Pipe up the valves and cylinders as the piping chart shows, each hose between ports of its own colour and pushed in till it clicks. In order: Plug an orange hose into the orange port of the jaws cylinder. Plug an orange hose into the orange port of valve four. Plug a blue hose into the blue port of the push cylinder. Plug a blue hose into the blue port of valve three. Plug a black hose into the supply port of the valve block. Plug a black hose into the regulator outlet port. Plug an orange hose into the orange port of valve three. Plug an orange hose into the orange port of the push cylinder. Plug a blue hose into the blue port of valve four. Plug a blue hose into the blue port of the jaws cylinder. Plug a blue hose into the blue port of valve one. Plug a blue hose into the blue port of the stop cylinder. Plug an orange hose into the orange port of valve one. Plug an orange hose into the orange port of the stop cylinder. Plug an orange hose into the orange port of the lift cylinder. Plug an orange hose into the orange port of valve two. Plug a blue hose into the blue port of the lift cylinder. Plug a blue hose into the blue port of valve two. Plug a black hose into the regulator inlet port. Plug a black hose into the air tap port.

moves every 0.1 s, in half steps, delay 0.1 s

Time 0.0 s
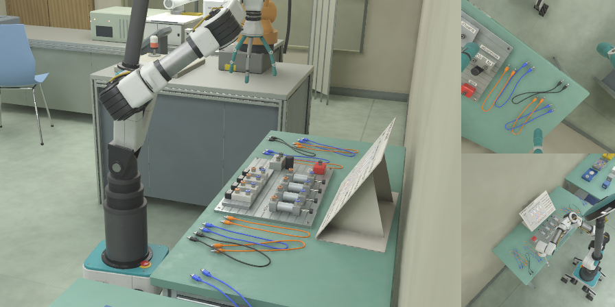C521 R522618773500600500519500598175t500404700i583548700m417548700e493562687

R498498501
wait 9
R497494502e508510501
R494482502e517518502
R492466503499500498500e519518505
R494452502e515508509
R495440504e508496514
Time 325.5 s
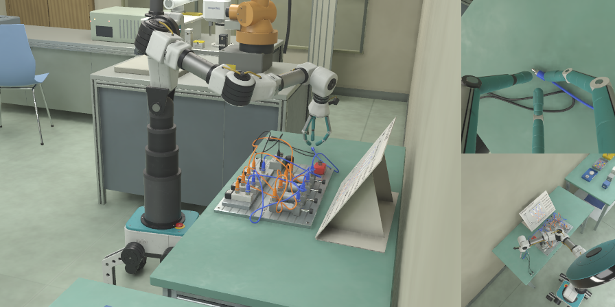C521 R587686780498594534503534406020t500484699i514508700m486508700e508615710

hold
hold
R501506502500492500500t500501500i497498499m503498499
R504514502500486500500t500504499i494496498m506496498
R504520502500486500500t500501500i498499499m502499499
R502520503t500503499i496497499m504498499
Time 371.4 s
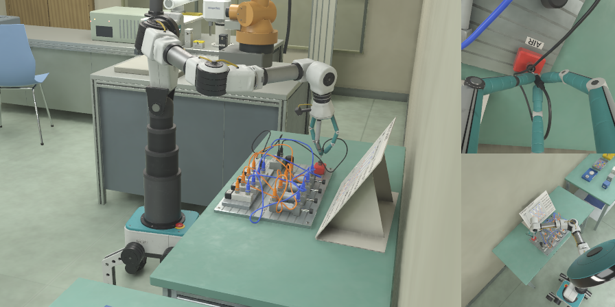C521 R585672718512597519544477587010t500488699i510505699m491504700e487600681

R494498489500538500500
R494498489500540500500
R493498488500540500500
R494496489500540500500
R496496498500542500500
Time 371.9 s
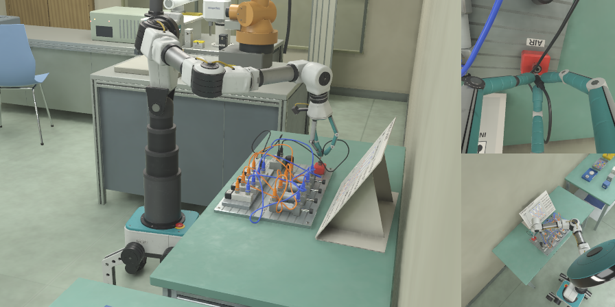C521 R584672715517597515568477570010t500488699i510505699m491504700e483601679

R500498510500540500500e499500498
R503500520
R506500523500508500500
R505498519
hold
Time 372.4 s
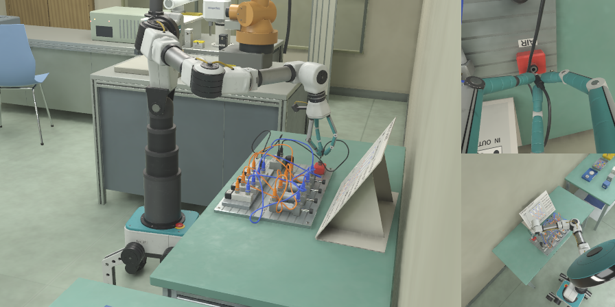C521 R586673718519597512579477557010t500488699i510505699m491504700e484601680

hold
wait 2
R498506501
R498514501
R497518502
R497514502
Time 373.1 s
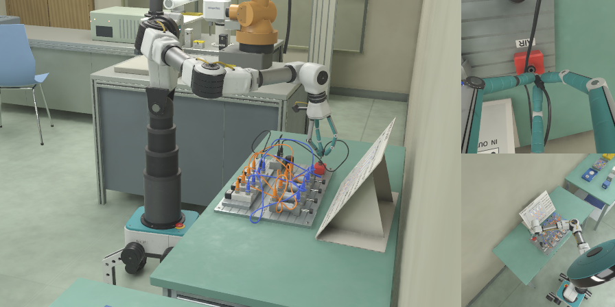C521 R586674718519597512579477558010t500488699i510505699m491504700e484602680

hold
R498502501
hold
hold
hold
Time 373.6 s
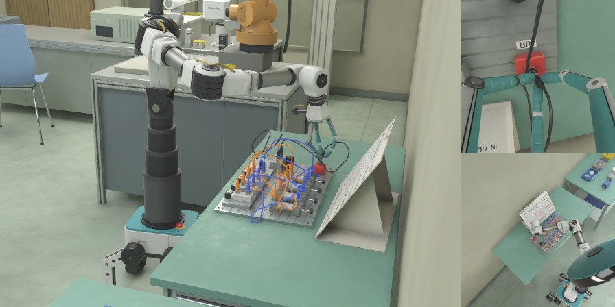C521 R586676718519597512578477558010t500488699i510506699m491505700e484602680

R497498502495500504500
R497498502492500509500
R497498502490500516500
R498500501486500521500
R500500503486500524500
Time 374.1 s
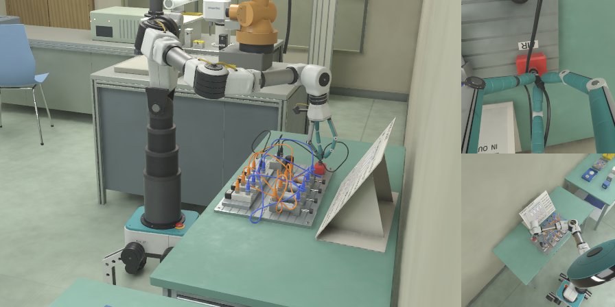C521 R585676718513599508580485559009t500489699i510506699m491505700e489601683

R498500504485500522500m508496497
R497500502488500517500
hold
hold
hold
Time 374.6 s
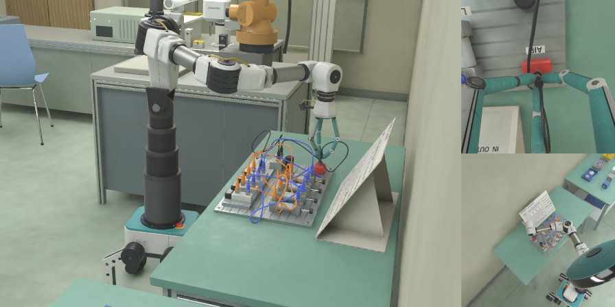C521 R584676718500600500580500559008t500490699i509506699m491504699e496600689

hold
R497500500505500496500
R496500498508500494500t500507497i488493495m513494495
R495504497508500494500t500512496i483490493m518491493
R496508498t500512496i482490493
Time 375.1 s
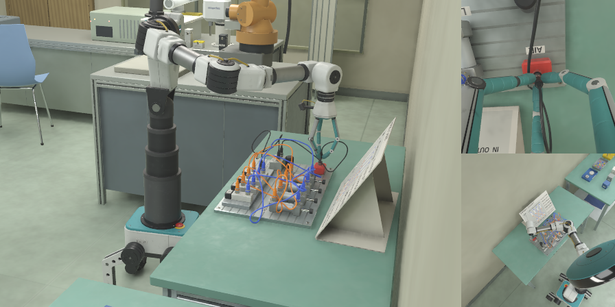C521 R584676717502600503580497559007t500490698i509505699m492504699e494600687

R496512501t500511496
R497516502
hold
Rm518490492
hold
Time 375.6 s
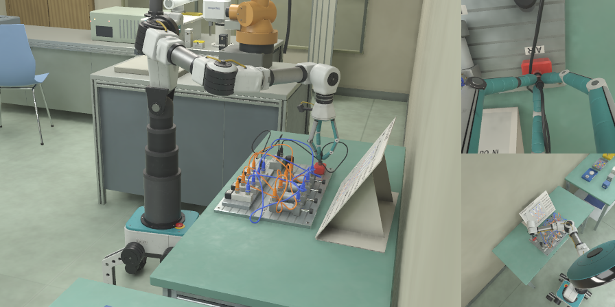C521 R584677717504600504580495559006t500492698i509506699m492505699e494601687

hold
R494510499505500493500t500515494i476486489m524486489
R492510496510500487500t500516493i474485488m525486488
R490514497510500487500m526486488
R493518498t500516494
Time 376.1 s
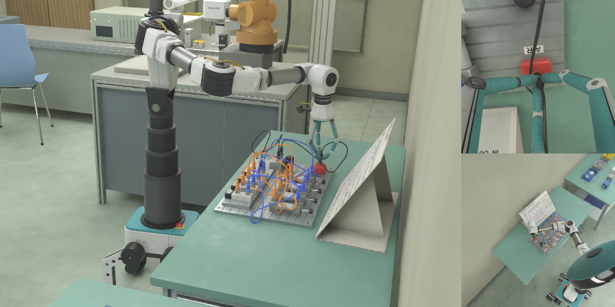C521 R584677717508599507580489559006t500492697i509506699m492505699e489602684

R496522501
R497524502
R496524501
hold
hold
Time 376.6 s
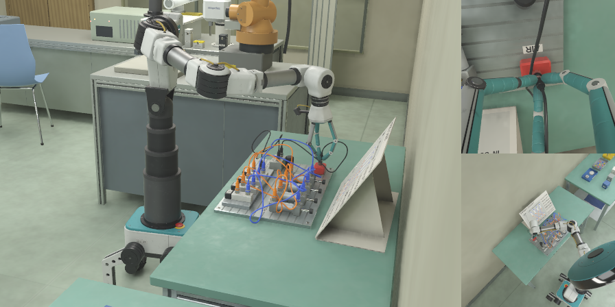C521 R584678717511599509580486559006t500493697i509506699m492505699e489603683

R491516502503500490500
R488508501504500482500e451504467
R487506500504500482500
R493508501
R497512502
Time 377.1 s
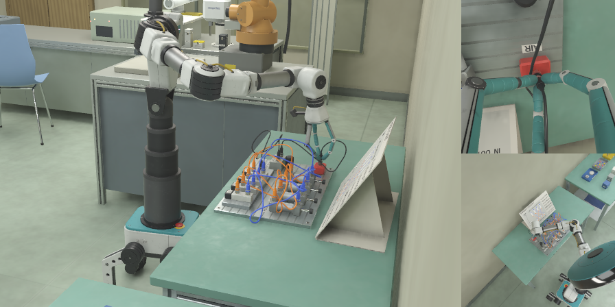C521 R584678717520597511578478558006t500493697i509506699m492505699e482603679

R497516502
R497520502
R497524502
hold
hold
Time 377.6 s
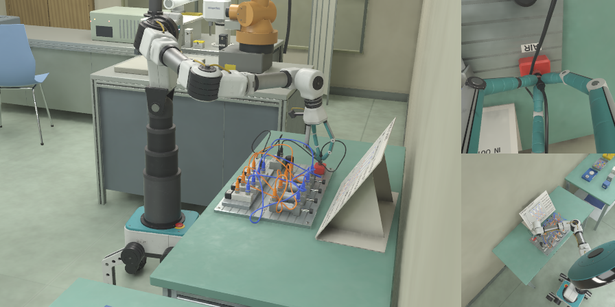C521 R584679717521597511578477558006t500493697i509506699m492505699e482603679

R497516502
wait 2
R497506502t500513495i477486489m523487489
R500498503500500500500t500505499i488492495m512493495
R500496503t500495501i501499499m499501499
Rt500492502i505502500m494504500
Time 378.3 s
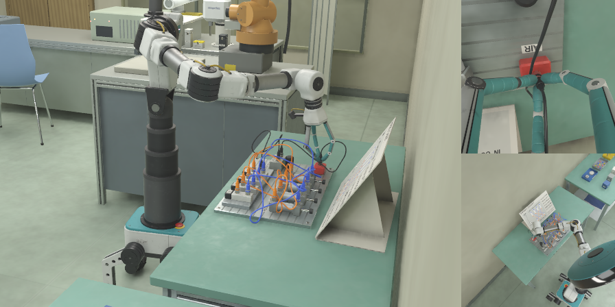C521 R584679717521597511578477559007t500491698i509506699m491504699e482603679

R497494502t500492502i505503501m494504501
R497488502i504503501m495503501
R497472502t500499500i501501500m499501500
R498458504t500497500i502501500m498501500
R500440503t500492500i507504500m493504500
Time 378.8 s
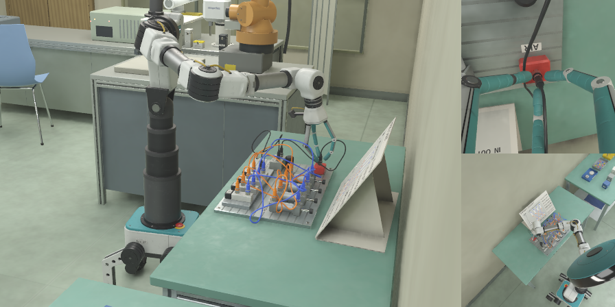C521 R584676717521597511578477558021t500483699i515509699m485508699e482602678

R500424503t500487500i512507500m488507500
R498404501t500485500i514508500m486508500
R497384502t500484500i514508500m486508500e508452497
R491372505e503446495
R477374510i505503500m495503500e497450492
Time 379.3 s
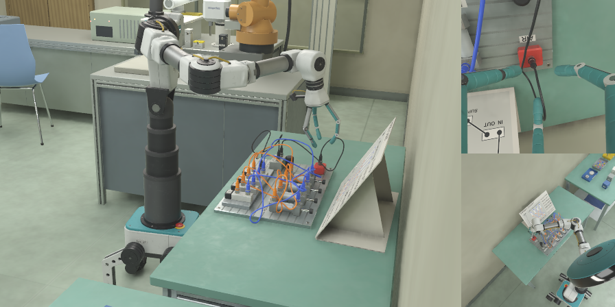C521 R584657717521597511578476558064t500461700i533519699m467519699e482593677

R445400518e475462481
R414430527e451474470
R388460532
R376476537
R373486539
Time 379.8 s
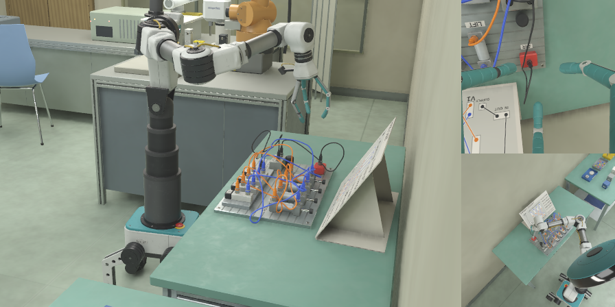C521 R568639721522597511578476558069t500459699i535521699m465520699e471587670

R377490538
R398494532
R423496525500498503500
R457498516
hold
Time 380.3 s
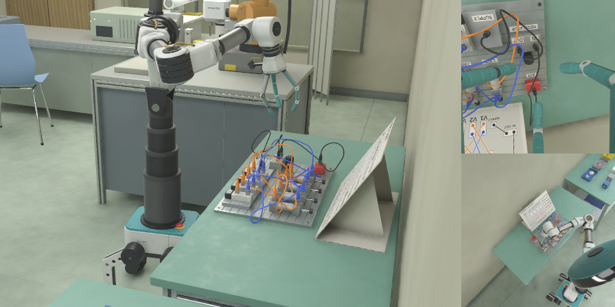C521 R545637728522597510577476559069t500459699i535521699m465520699e459587666

hold
hold
hold
hold
hold
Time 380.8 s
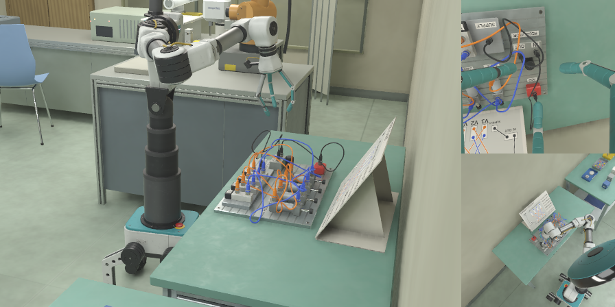C521 R544637728521597511577477559069t500459699i535521699m465520699e459587666

hold
R497498502
hold
hold
hold
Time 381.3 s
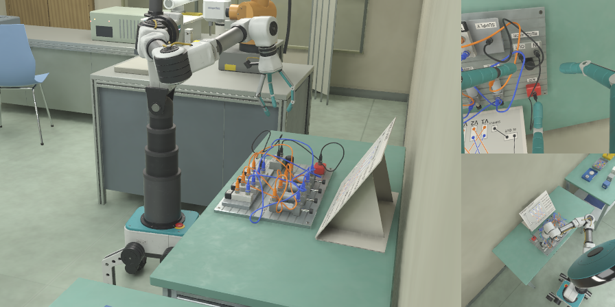C521 R544638728521597511577477559069t500459699i535521699m465520699e458587666

done
